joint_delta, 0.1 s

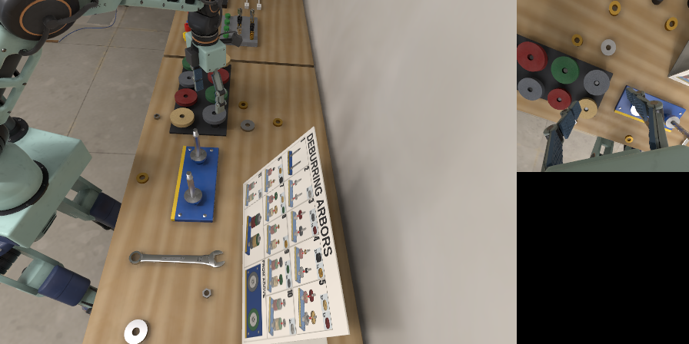R joints -18 37 48 92 -30 65 22, 360 404 153, 0 0 -100, 77 -63 0, 100. Torso joints 330. Base. Camera 600 -221 758, -6 56 -83, 97 23 9

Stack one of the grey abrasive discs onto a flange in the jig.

R474542491494464472463500
